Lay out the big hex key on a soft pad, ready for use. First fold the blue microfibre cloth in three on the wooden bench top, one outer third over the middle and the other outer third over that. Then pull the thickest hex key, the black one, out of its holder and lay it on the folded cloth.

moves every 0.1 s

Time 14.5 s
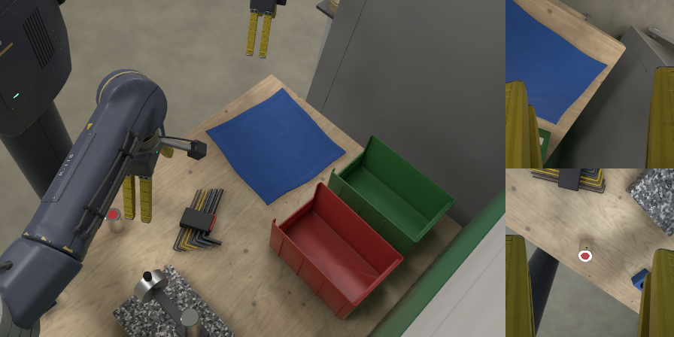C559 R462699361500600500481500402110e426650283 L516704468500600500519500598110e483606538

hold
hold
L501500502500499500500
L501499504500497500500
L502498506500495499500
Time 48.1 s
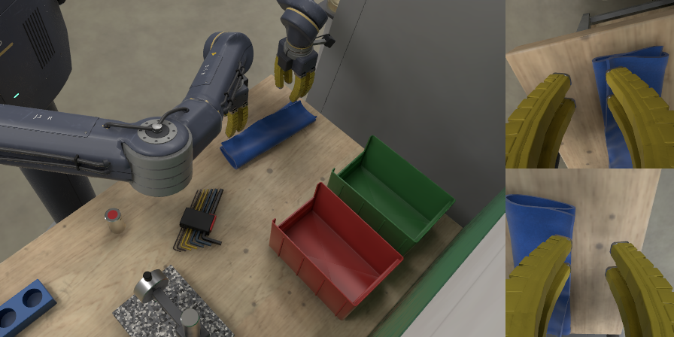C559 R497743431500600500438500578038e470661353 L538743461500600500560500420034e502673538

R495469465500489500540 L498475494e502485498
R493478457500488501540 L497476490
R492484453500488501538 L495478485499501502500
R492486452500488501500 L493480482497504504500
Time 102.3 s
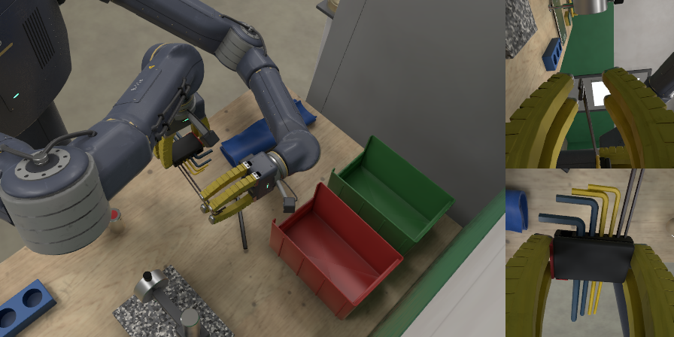C559 R473714392500600500420500440072e449627315 L488715357420500440500400500022e503719472

hold
hold
hold
hold
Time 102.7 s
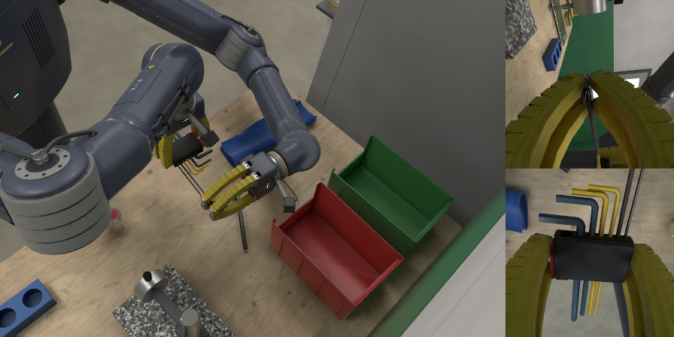C559 R473714392500600499420500440072e449627315 L488715357420500440500400500001e503719472

hold
hold
L493500509
L486500518
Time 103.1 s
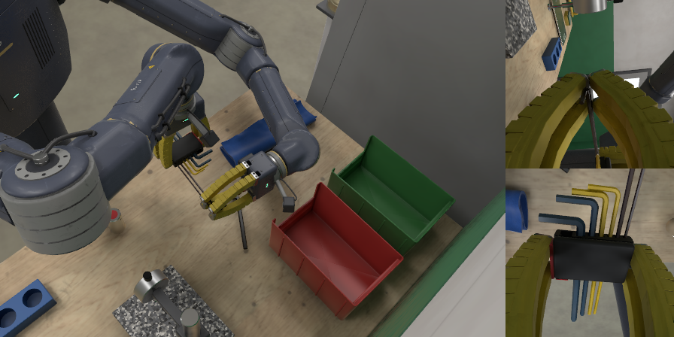C559 R473714392500600499420500440072e449627315 L488715358420500441500400500001e503719474

L484499522
L486499519
L490499512
L494500507
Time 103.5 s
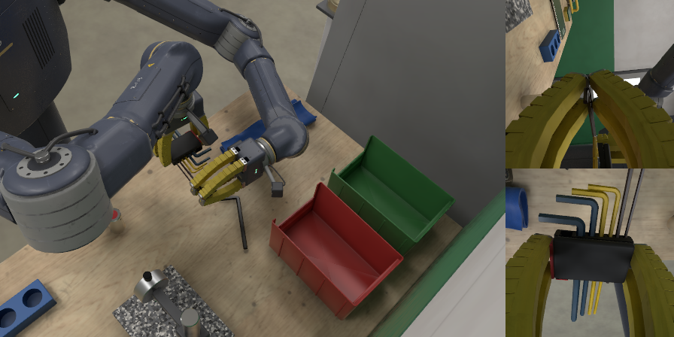C559 R473714393500600500420500440072e449627315 L482714366420500440499400500001e502722483

hold
hold
hold
L491500511
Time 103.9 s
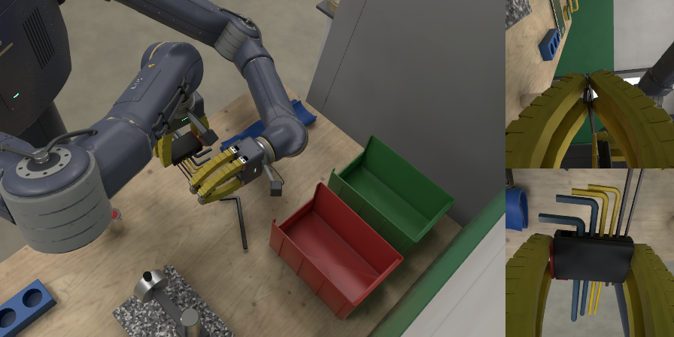C559 R473714393500600500420500440072e449627315 L482715366420500440499400500000e502722483

L484500521
L480500526
L480500525500501500522
L486500518
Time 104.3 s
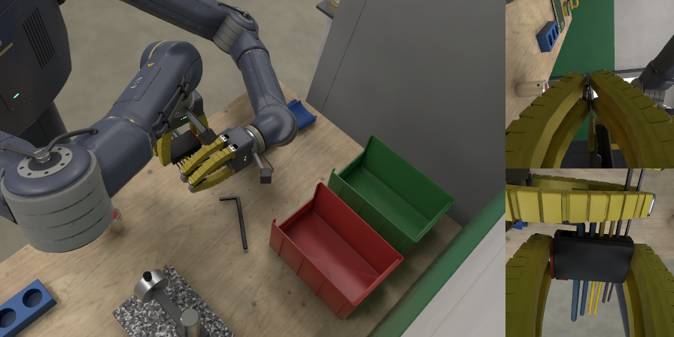C559 R473714394500600500419500441072e449627316 L476715374421501439499400500001e500724493

L492500510
hold
hold
hold
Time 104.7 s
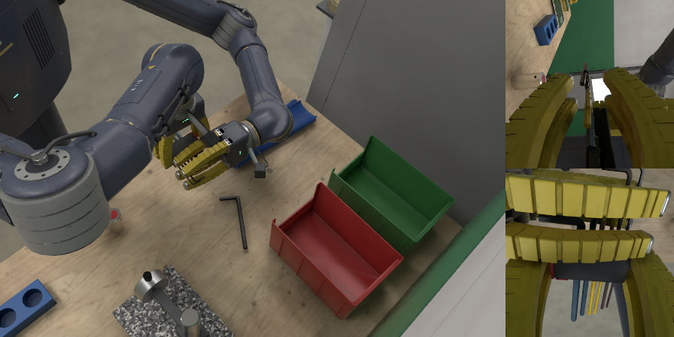C559 R474714392500600500420500440072e448627315 L474715376420501440499400500029e499724495

hold
L500500500
hold
hold
L504500496
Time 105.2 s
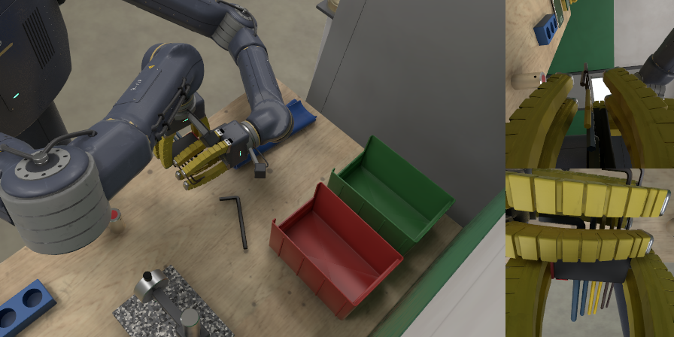C559 R473714392500600499420500440072e449627315 L474715376420501440499400500029e499724495

L507500493500500500471
L505500494
L502500498
hold
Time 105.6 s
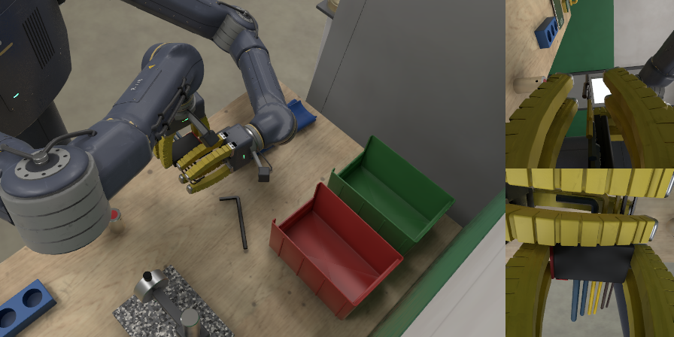C559 R473714392500600499420500440072e449627315 L476715374420500440499400500028e500723492

hold
hold
hold
hold
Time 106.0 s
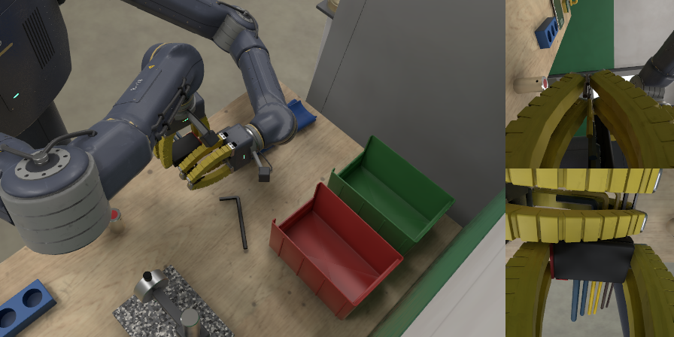C559 R473714392500600499420500440072e449627315 L476715374420500440499400500001e500723492

hold
hold
hold
hold
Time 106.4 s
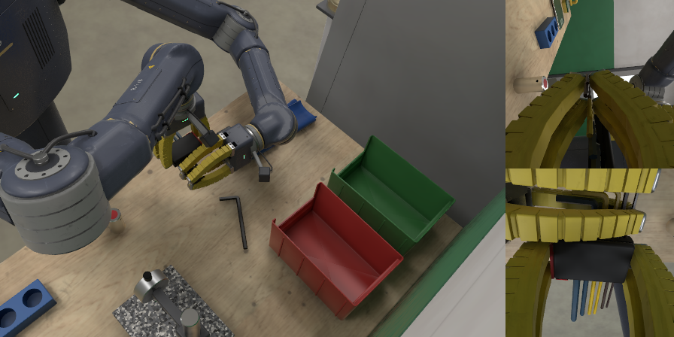C559 R473714392500600499420500440072e449627315 L476715374420500440499400500000e500723492

L496500504
L492500508500500500522
L493500508
L495500505
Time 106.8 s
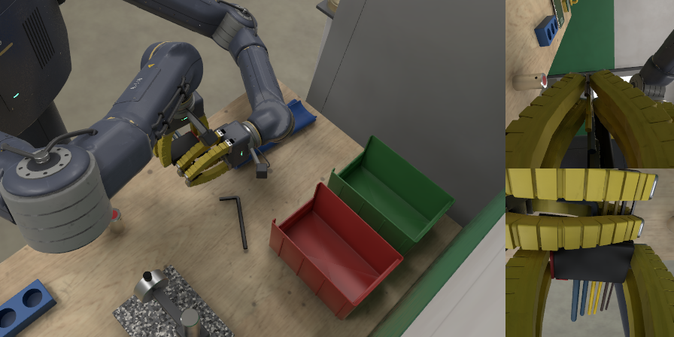C559 R473714393500600500420500441072e449627315 L475715376420501440499400500003e500724495

hold
hold
hold
hold
hold
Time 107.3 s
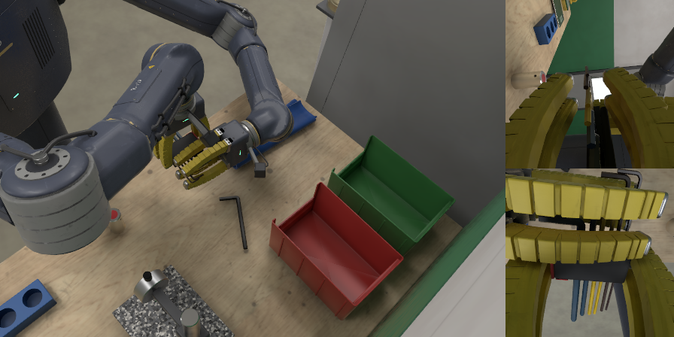C559 R474714392501600499420500440072e449627315 L474715377420500440499400500029e499724495

L517500513500500500497
L532500525500500500507
L535499527
L527498521
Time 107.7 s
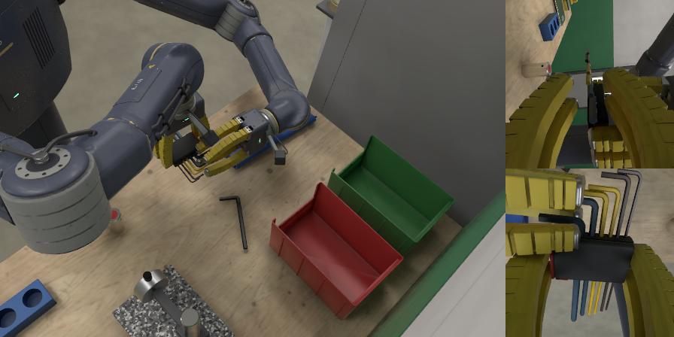C559 R473714392501600499420500440072e449627315 L486714386420500440499400500028e501721500

L515499512
L505500504
hold
L500500500500500500490
hold
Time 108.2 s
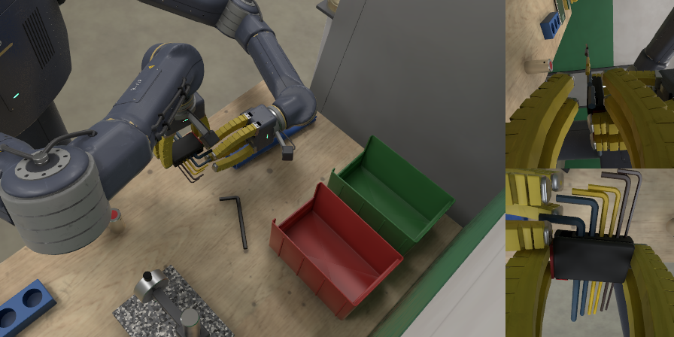C559 R474714392500600499420500440072e449627315 L489714388420500440499400500027e501719502

hold
hold
L500500500500500500481
hold
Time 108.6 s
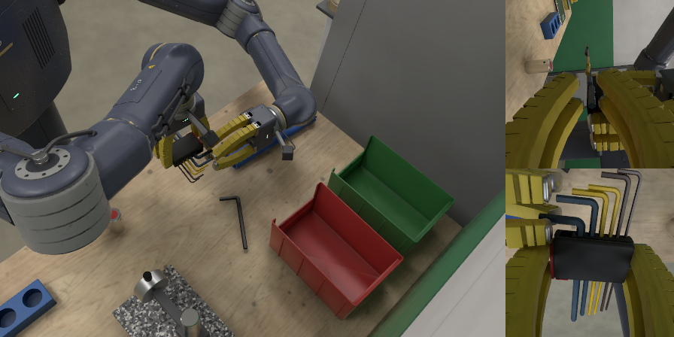C559 R474714392500600499420500440072e449627315 L489714388420500440499400500012e501719502

hold
hold
hold
hold
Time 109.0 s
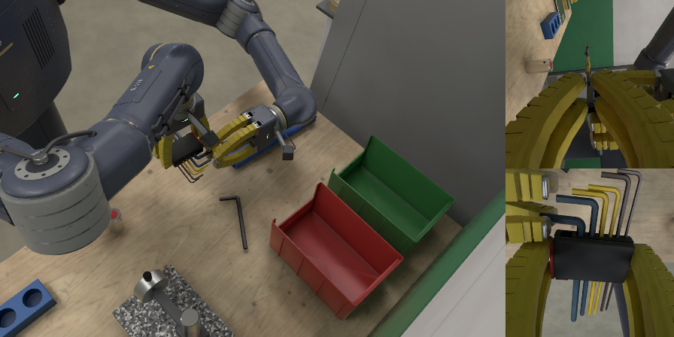C559 R473714392500600500420500440072e449627315 L489714388420500440499400500004e501719502

L502499496
L504499493
L505500491
L506500491500499500520
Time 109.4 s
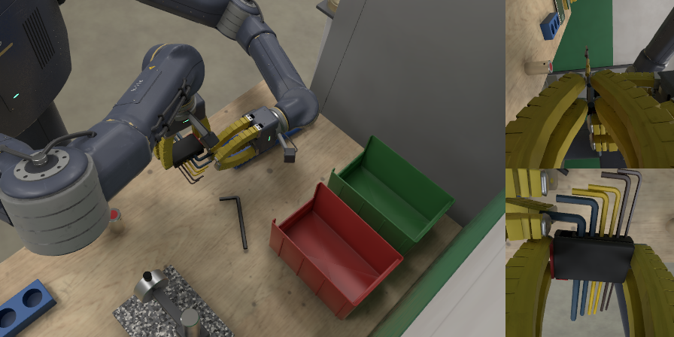C559 R474714392501600499419500442072e448627315 L490714386419500441500400500004e502719500

hold
L502500496
hold
hold
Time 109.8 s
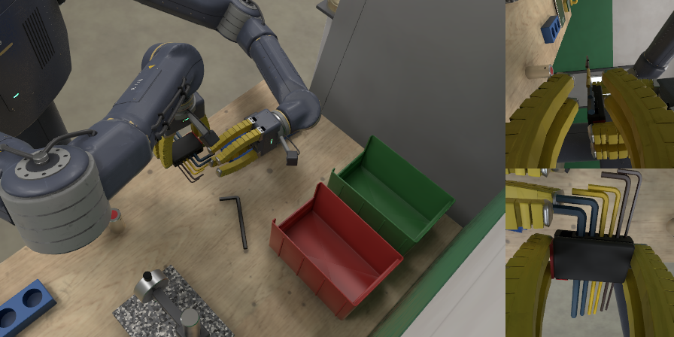C559 R473714392501600499420500440072e449627315 L491714384420500440500400500027e502719498

hold
hold
hold
L510500503
L519500507
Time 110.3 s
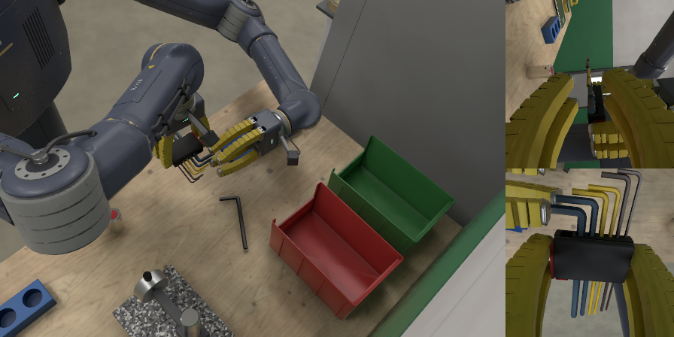C559 R473714392500600500420500440072e449627315 L493714385420500440499400500027e502718498

L523500509
L524501509500501498513
L523501506505503488500
L520501500510506477500
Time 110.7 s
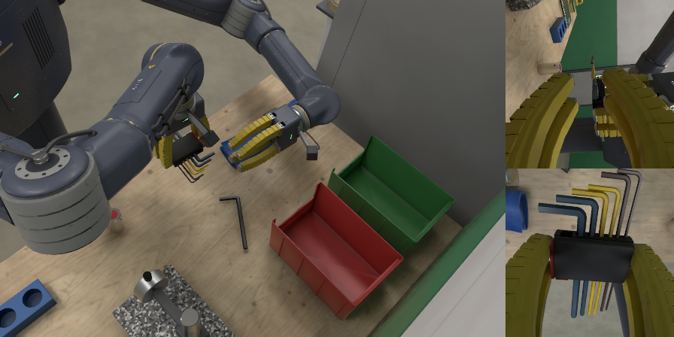C559 R474714392500600499420500440072e449627315 L503715388419507442493400498027e506712496

L517503493513507472500
L513508488514507472500
L507512485513508471500
L502514484513508471500
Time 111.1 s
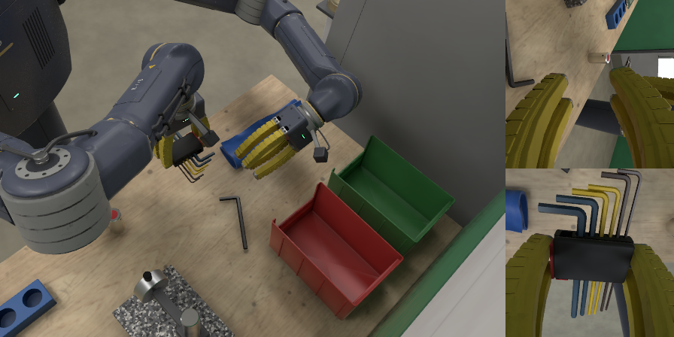C559 R474714392500600499420500440072e449627315 L508718384426550456452414484041e514692487

L499517485513507471500
L498518486513507471500
L497519488513507471500
L496520489513507472500
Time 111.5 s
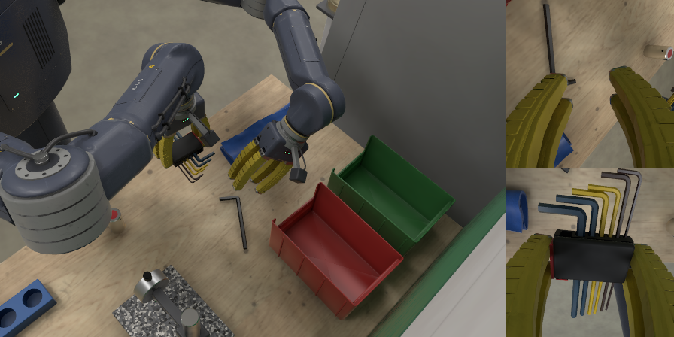C559 R474714392500600499420500440072e449627315 L507726377451584475419446478041e517678476

L497521491513507472500
L499520493513507472500
L500518496512507474500
L500516499510506477500
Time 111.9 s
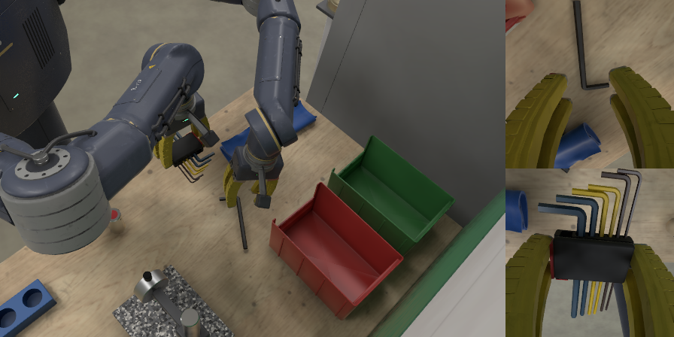C559 R473714392500600499420500440072e449627315 L507735374488599495402487482041e516667463

L500514500506503486500
L499512499
L500508500
hold
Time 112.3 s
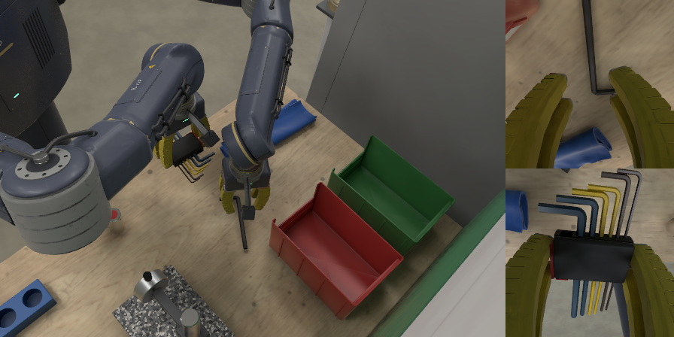C559 R474714392500600500420500440072e449627315 L507740374500600500401500484041e515666459

hold
hold
L499520500500501500500
L498539500
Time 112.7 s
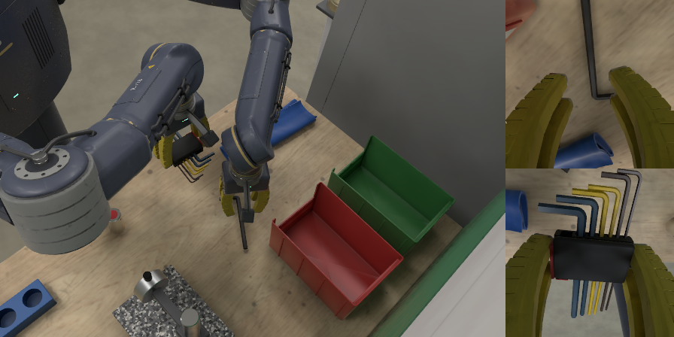C559 R473714392501600499420500440072e449627315 L506746374500600500401500485041e515668459

L497541500500501500500
L497529499500501500500
L497515499
L499505500
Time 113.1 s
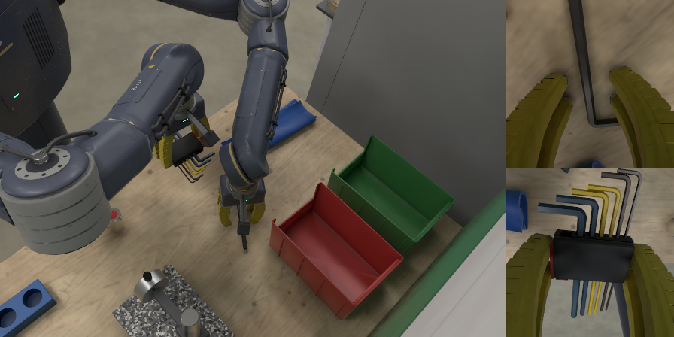C559 R473714392500600499420500440072e449627315 L505756374500600500401500486041e514676457

hold
L500500501500500500460
hold
L500500500
hold
